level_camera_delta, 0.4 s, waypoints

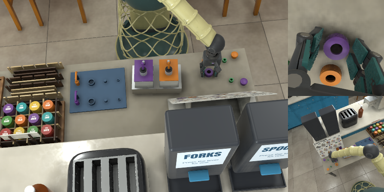R 246 1467 877, 0 100 -1, -100 0 1, 55. Camera 2289, -5 89 45, 100 5 0

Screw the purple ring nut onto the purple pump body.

R499501500500500500478
